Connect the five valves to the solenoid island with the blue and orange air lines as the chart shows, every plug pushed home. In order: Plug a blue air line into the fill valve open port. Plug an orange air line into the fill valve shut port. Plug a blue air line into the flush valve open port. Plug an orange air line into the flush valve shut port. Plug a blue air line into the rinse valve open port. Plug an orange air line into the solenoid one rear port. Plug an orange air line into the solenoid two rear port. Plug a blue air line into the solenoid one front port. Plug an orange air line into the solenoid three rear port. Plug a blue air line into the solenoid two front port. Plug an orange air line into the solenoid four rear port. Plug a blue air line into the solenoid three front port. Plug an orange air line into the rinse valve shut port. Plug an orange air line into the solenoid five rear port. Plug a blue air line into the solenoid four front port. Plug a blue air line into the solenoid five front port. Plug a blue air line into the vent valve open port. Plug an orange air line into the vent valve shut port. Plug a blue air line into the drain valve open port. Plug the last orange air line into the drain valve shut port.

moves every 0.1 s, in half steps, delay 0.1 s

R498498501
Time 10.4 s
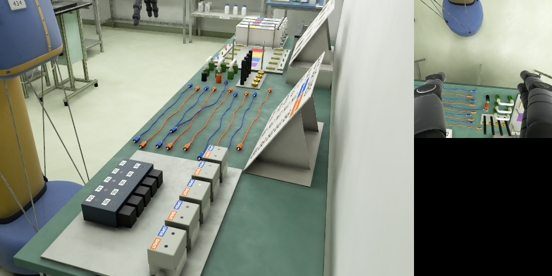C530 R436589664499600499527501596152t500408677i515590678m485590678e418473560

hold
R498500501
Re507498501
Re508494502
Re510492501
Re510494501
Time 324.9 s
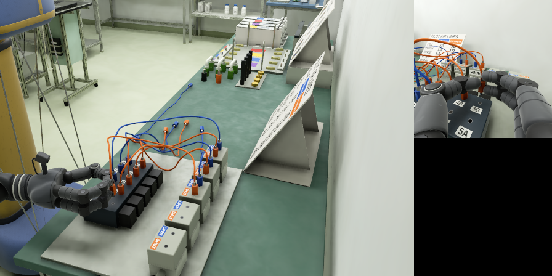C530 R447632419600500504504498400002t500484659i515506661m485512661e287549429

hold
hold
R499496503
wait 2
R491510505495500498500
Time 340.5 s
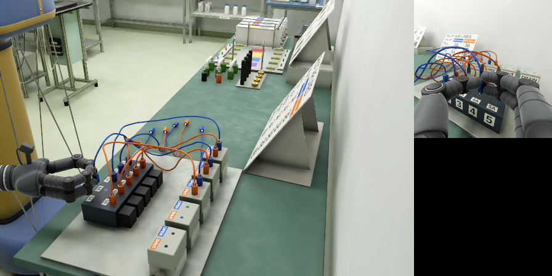C530 R437632431599502513513497401001t500486660i515506659m485512662e297535425

R513500507499500498500e509520504
R507498505e506516503
R504498503e499514503
Re495514503
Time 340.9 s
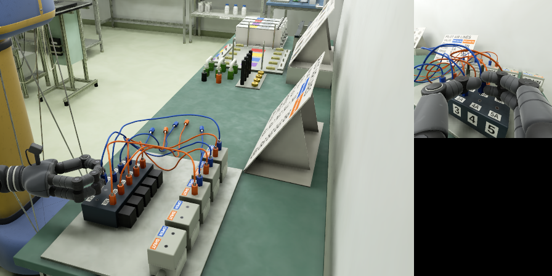C530 R440632432599501513513497401001t500486660i515506659m485512662e297537426

hold
hold
hold
R499498503
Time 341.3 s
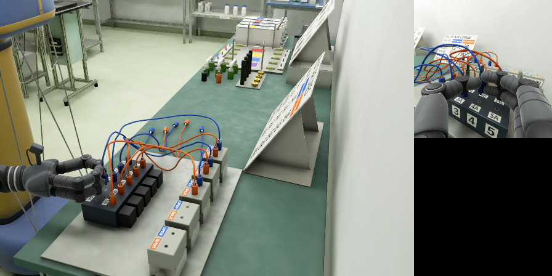C530 R440632432599501513513497401001t500486660i515506659m485512662e296538426

hold
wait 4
R497498504
R492508507499500498500
R488520507495500496500
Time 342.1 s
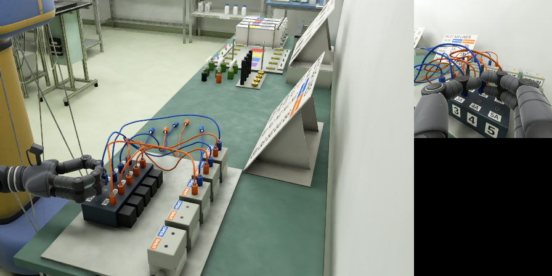C530 R440633432599501513513497401001t500486660i515506659m485512662e296538426

R494516506
R503508505
R506502503
R505500504
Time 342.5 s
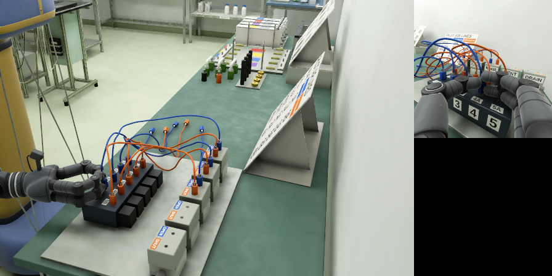C530 R440636432599500513513495401001t500486660i515506659m485512662e298541427

R503502505
R500506504
R499508503
R497508504
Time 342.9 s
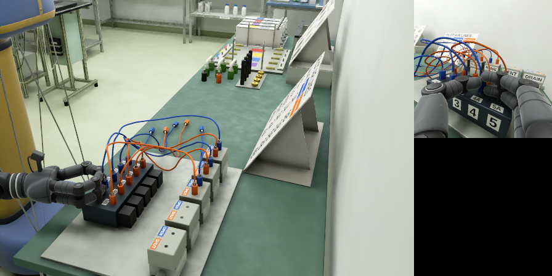C530 R440637432599500513513494401001t500486660i515506659m485512662e299542427

hold
hold
hold
R497510504
R497514504
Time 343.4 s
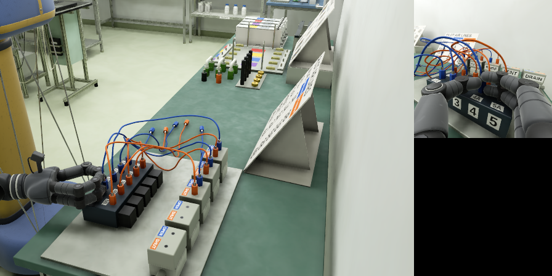C530 R440638432599499513513494401001t500486660i515506659m485512662e299543427

R497520504
R496522502
R496516502
hold
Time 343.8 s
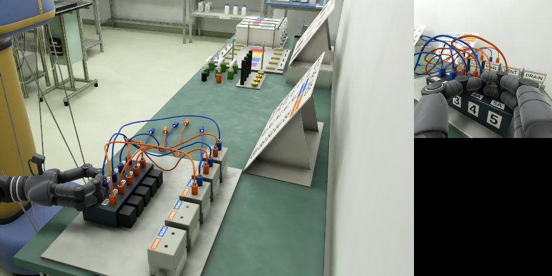C530 R440639432599499513513494401001t500485660i515506659m485512662e300544427

R496510502
R496502502
R497500504
R497498504
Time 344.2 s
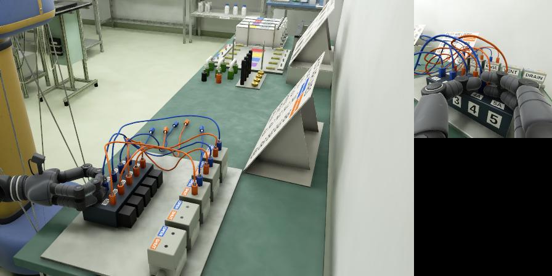C530 R440639432599500513513494401001t500485660i515506659m485512662e299543427

hold
hold
Rt500517489i500491494m500483491
R497496504t500507494i500501498m500494495
Rt500495499i500512501m500506498
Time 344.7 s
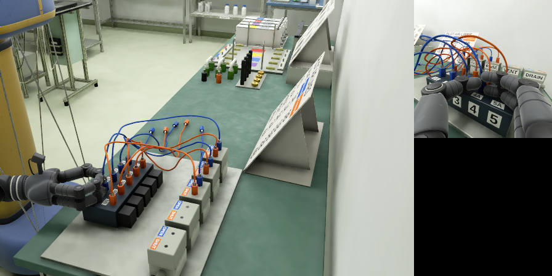C530 R440639432599500513513494401001t500486660i515506659m485512662e299543427

Rt500490500i500513500m500510498
Rt500489501i500514501m500511499
Rt500494500i500508501m500510500
Rm500507500
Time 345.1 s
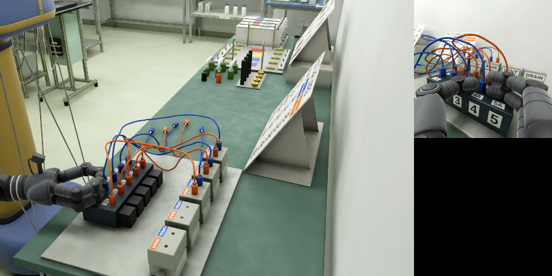C530 R439639432599500513513495401022t500476659i515521660m485521659e299543427

hold
Rm500502501
R499496503m500500501
hold
Rm500499500
R497494504m500498500
R495494503m500497500
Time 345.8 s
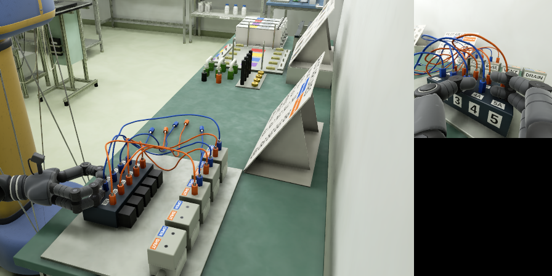C530 R439639432599500513513495401026t500475659i515522660m485526660e299543427

R495494503
hold
hold
hold
R481492499
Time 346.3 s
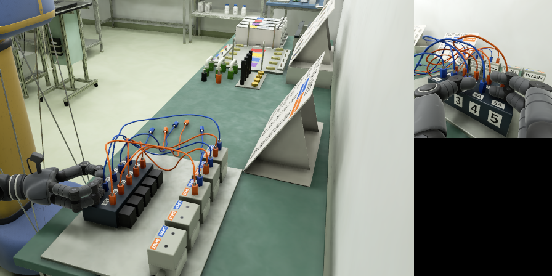C530 R439638433599500513513495401025t500475659i515522660m485523660e298543427

R460484497
R439474497
R433460502498500501500
R455432522493500508500
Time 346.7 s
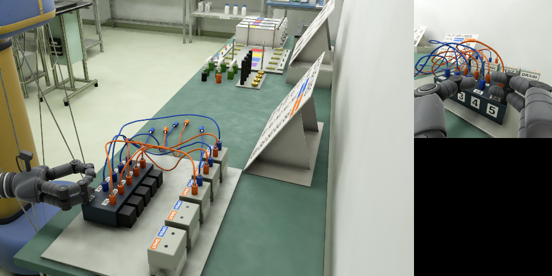C530 R429635432599500512512495401025t500475659i515523660m485523660e288537426

R487408543485498518500
R515404558469496523500
R531412561454492529500
R539428563440486533500
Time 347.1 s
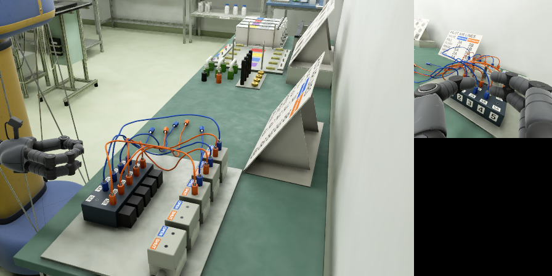C530 R428618441598515512514480403025t500475659i515523660m485523660e271519426

R541442562433480532500
R542454561429474532500
R541464559428468530500
R541470559427462529500
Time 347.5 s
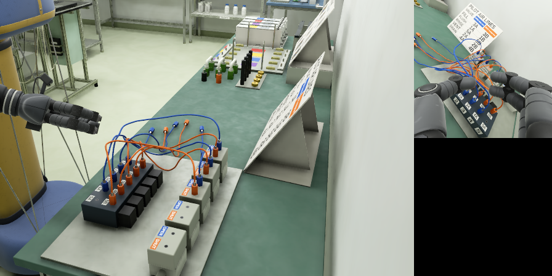C530 R437608453590542511536442427025t500476659i515523660m485523660e268514426

R540476558426458527500
R539480554428452526500e577500487
R540484556430448527500
R542484557425438529500
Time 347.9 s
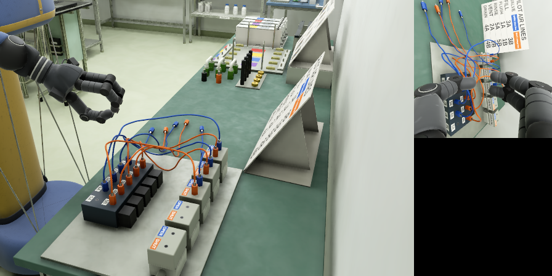C530 R445605463578562510562426476025t500476659i515523660m485523660e282514424

R542486557431436528500
R539492554440434528500
R538492557444432526500e639478509
R540494556446430527500
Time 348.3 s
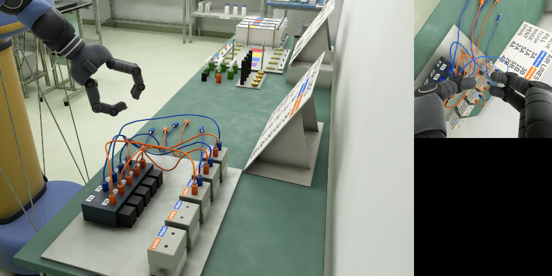C530 R454603475559580509569444546025t500476659i515523660m485523660e309512423

R540494556451428527500
R541498559456426528500
R542500561462424530500e656462545
R544502565466422530500e655456555
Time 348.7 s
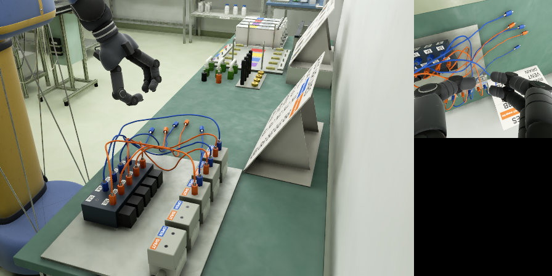C530 R462603486539592506537479590025t500476659i515523660m485523660e339505429

R546502564471420530500
R545504566475420530500
R547506570479420528500
R548510572485420526500
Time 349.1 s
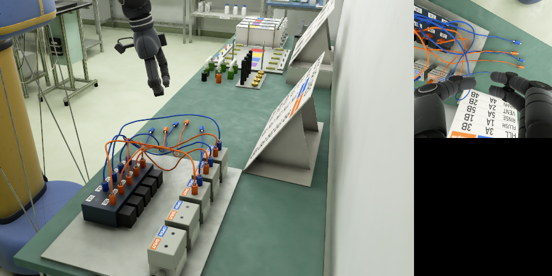C530 R471604498516599503481500598025t500476659i515523660m485523660e370497443

R551512573488418525500e626474593
R550516575492418515500e610466593
R550522575495418507500e592478585
R547530574496420502500e573496572
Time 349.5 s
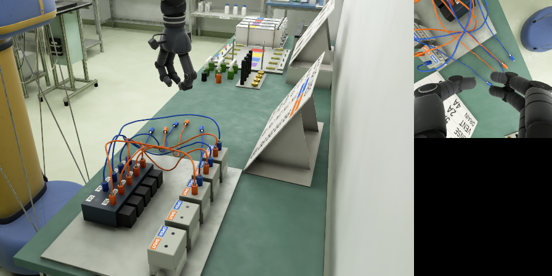C530 R482608513500600501428500569025t500476659i515523660m485523660e393491462

R547538570499422498500
R544558565499424498500
R538574557500430500500
R529588550502442499500
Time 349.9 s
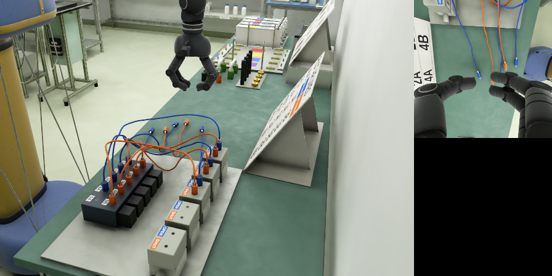C530 R492618527499600500402499518025t500476659i515523660m485523660e407495476

R524590539501456497500
R513586527500476496500e527548533
R507572517501492497500
R501552506
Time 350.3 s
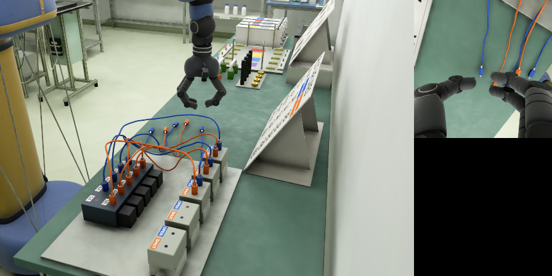C530 R497637534499600500400499490025t500476659i515523660m485523660e414504484

R497534504
R498516501
R498508501
R499504503
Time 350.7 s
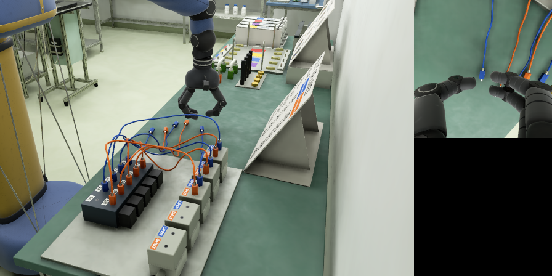C530 R497644534499600500400499490025t500476659i515523660m485523660e414508485

hold
hold
hold
hold
R498516501499502498500t500501499i500499499m500499499
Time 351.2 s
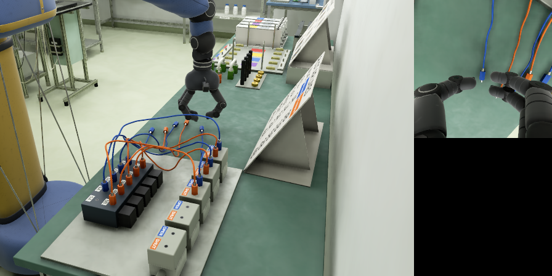C530 R498645534499600500400499491025t500476659i515523660m485523660e414508485

R499536498t500503499i500497499m500497499
R499544498t500501500i500499500m500499500
R502538499499502498500t500503499i500497499m500497499
R498530501t500500501i500501501m500500501
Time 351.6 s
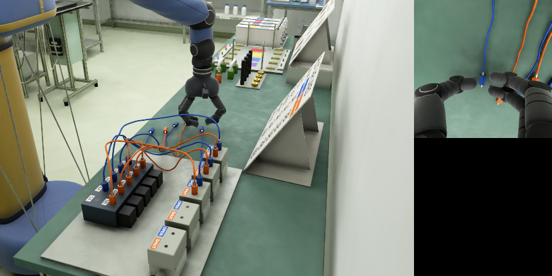C530 R498652534500600500400500492021t500477658i515521660m485521660e415514486

R497518504
R497510504m500501501
R498506501t500499500
hold
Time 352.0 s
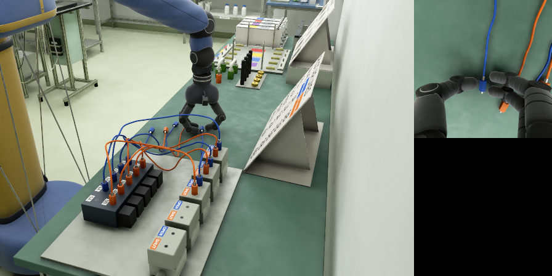C530 R498657534500600500400500492021t500478659i515522660m485521660e415516486

hold
Rt500505500i500495500m500496500
Rm500495500
Rt500505500i500495500m500495500
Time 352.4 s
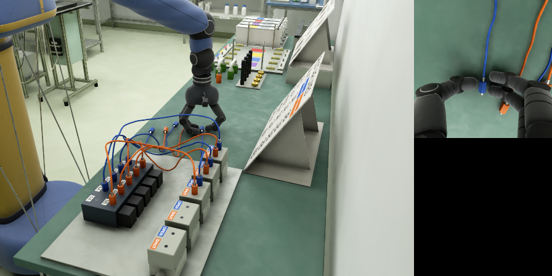C530 R498657533501600500400501492015t500481659i515518660m485518660e415516486

Rt500503500i500495500m500495500
Rt500503500i500495500m500495500
Rt500503500i500495500m500495500
Rt500504500i500494500m500495500
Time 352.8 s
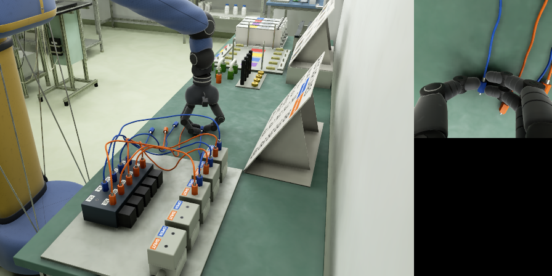C530 R498657533501600500400501492007t500484659i515513661m485513661e415516486

Rt500499500i500494500m500500499
Ri500494499
Ri500493499
Ri500493499
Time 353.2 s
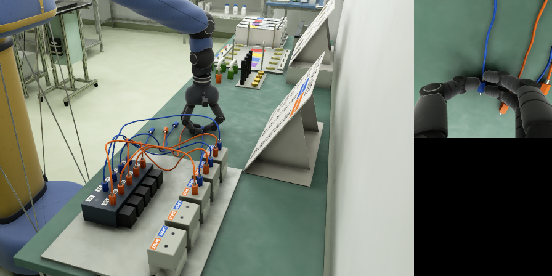C530 R498657533501600500400501492006t500482659i515508661m485513660e415516486

Rt500505498i500497498m500497499
R497496504
R497492504i500498497
R499486503
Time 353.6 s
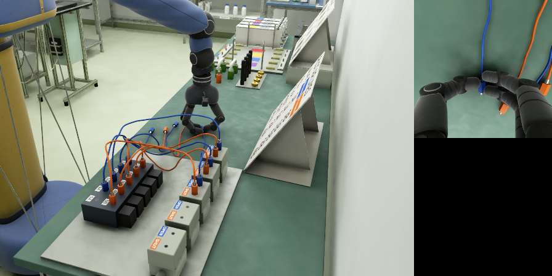C530 R498657534501600500400501492004t500484659i515508661m485513660e415516486

R499476503
R499470503m500497499
R499472503
R499480503
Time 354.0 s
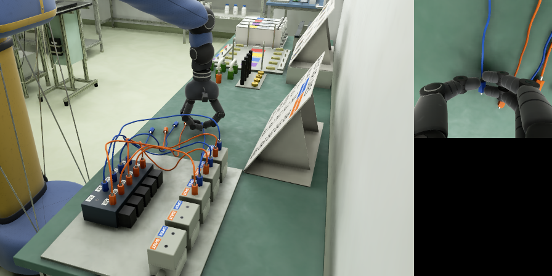C530 R498652533501600500400501492004t500484659i515508661m485513660e414513485

R499488503
R498492501
hold
hold
